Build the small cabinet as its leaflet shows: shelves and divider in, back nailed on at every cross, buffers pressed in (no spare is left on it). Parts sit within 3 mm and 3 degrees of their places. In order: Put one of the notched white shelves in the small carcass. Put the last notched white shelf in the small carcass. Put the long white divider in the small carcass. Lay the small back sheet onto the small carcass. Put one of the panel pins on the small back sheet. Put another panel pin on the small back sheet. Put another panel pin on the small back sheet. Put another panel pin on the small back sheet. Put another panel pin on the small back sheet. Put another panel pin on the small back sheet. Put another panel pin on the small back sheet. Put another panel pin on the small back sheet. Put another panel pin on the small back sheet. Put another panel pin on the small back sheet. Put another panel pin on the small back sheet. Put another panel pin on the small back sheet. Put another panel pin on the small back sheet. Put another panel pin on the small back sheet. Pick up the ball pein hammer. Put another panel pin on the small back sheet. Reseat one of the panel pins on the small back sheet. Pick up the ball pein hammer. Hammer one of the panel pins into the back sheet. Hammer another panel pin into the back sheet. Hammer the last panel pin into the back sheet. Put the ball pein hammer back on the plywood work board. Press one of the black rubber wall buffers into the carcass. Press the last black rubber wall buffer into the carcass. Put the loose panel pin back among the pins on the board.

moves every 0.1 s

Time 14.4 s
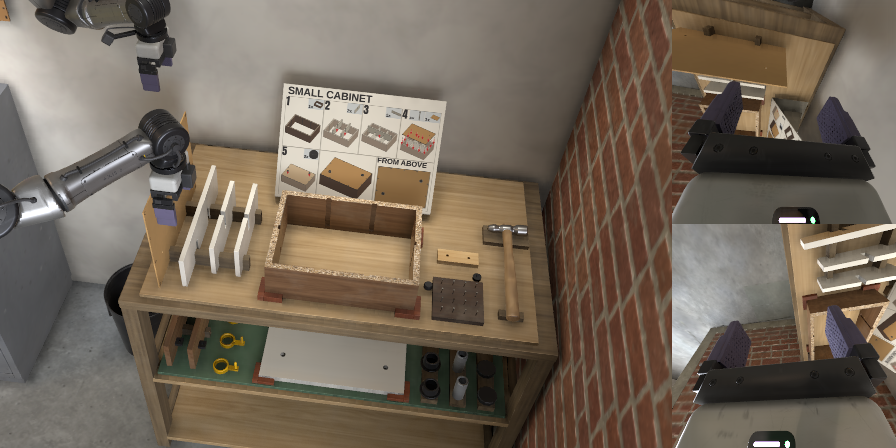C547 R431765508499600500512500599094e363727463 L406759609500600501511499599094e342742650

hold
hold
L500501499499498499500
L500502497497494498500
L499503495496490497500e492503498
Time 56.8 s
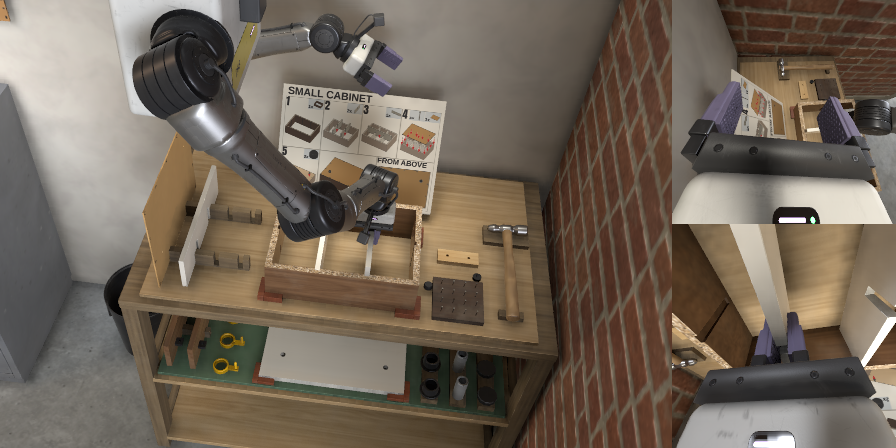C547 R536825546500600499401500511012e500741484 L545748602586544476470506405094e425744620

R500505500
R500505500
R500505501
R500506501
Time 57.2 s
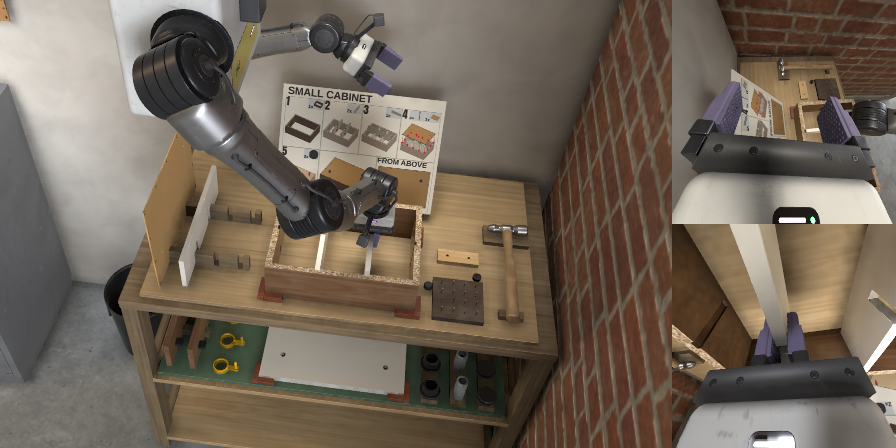C547 R536828546500600499401500511012e499741486 L544748602586544476470505405094e425744620

R500506500
R501505500
R501505500
R500505501
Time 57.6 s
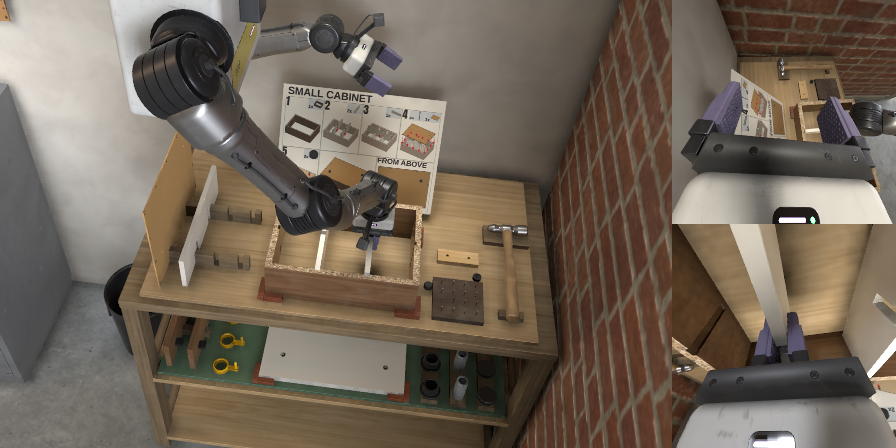C547 R536830546500600499401500511012e499741488 L544748602586544476470505405094e425744620

R500506500
R500506500
R500506499
R500505500
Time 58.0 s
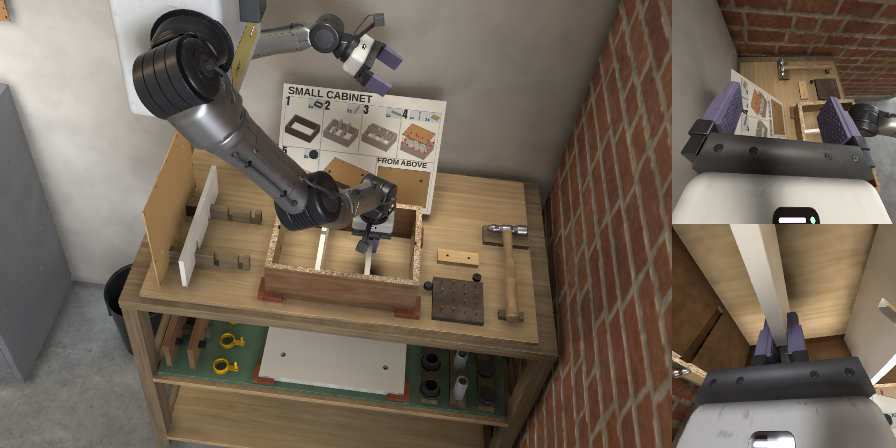C547 R536833546500600499401500511012e498741491 L544748602586544476470506405094e425744620

R500504500
R500506500
R500499501
R500499500
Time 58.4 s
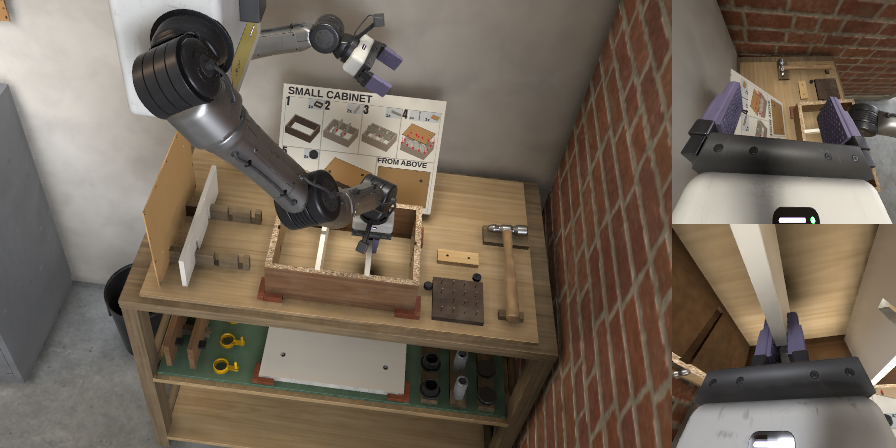C547 R536833546500600499401500511012e498741491 L544748602586544476470505405094e425744620

hold
R500500500
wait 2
R500500500500500500515
R500500500500500500503
R500500500500500500518
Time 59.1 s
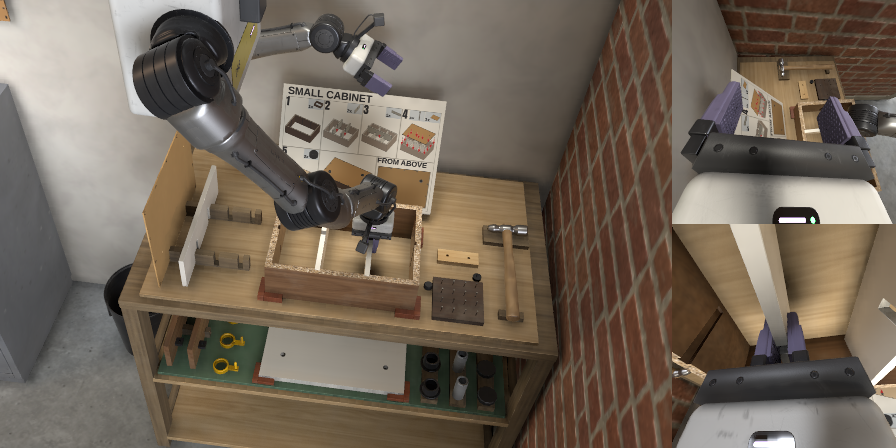C547 R536833546500600499401500511012e498741491 L545748602586544476470505405094e425744620

hold
hold
hold
hold
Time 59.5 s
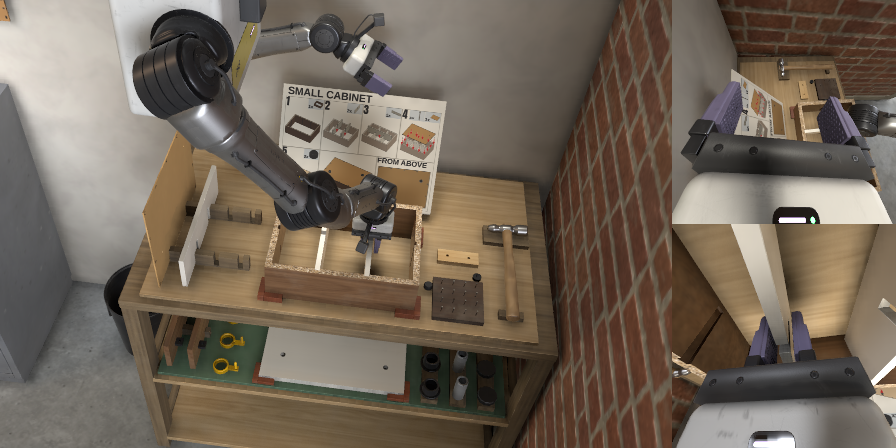C547 R536833546500600499401500511025e498741491 L545748602586544476470506405094e425744620

hold
hold
hold
R500489500
R499478500
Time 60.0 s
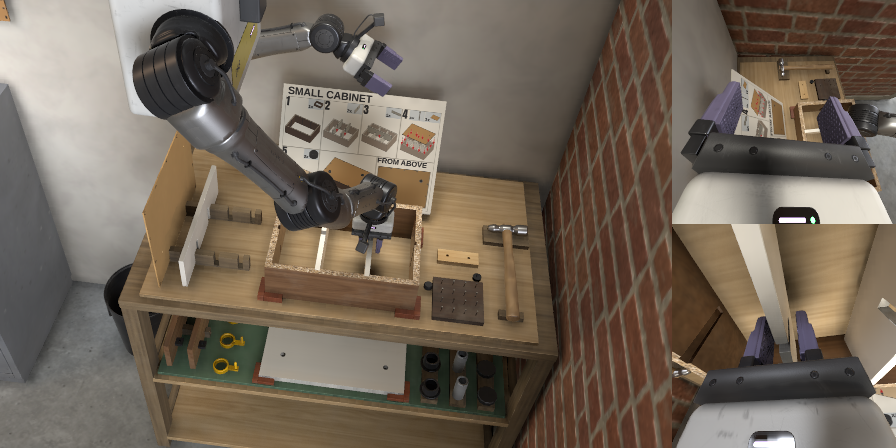C547 R536832546500600499401500511030e498741489 L544748602586544476470506405094e425744620

R495468500
R487464502
R474469505
R463480506500500500504
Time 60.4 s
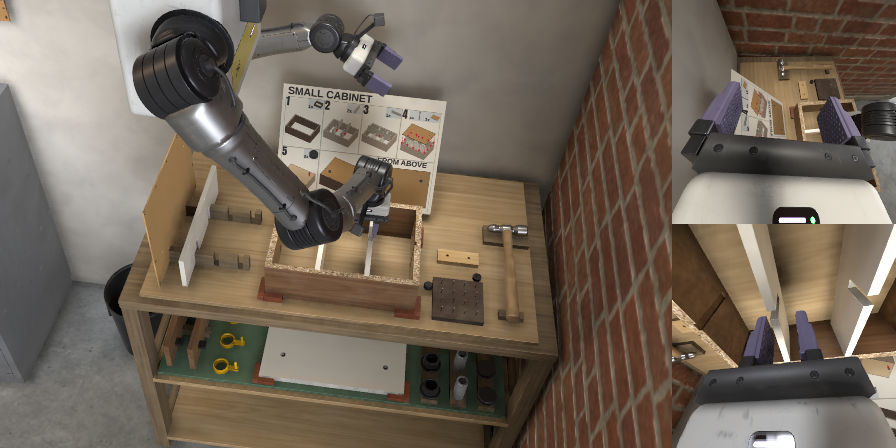C547 R533820547500600499401500511030e498742478 L545748602586544475470505405094e425744620

R455491508
R452498509e483510494
R451500509
R451501507
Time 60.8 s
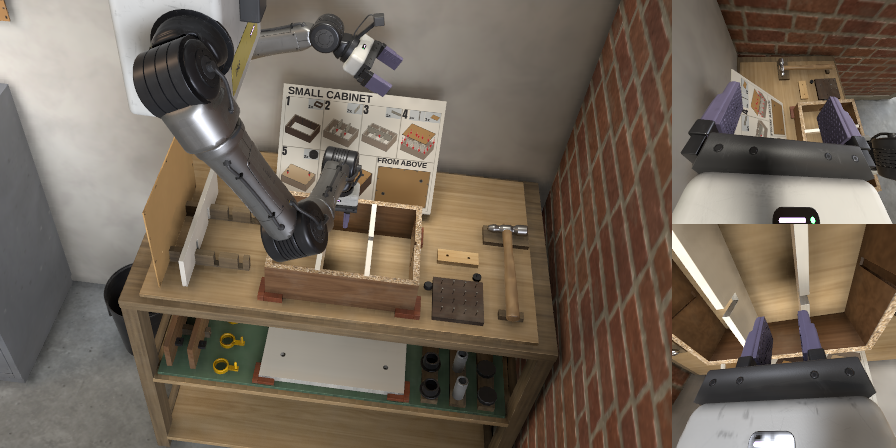C547 R512816551501600499401501511034e491746475 L545748602586544475470505405094e425744620

R451501507
R452500508
R453500508
R453501507
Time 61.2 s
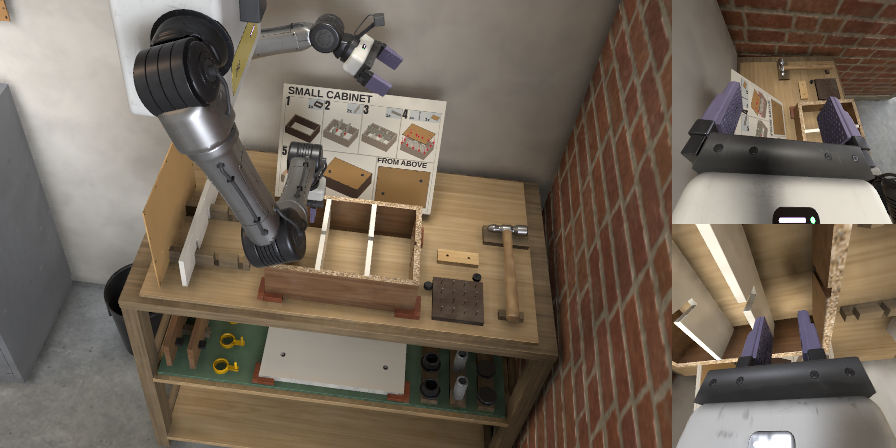C547 R493816554501600499401501511034e482750475 L545748602586544476470505405094e425744620

R452501507500500500503
R452500508e478506506
R452500508
R452500508
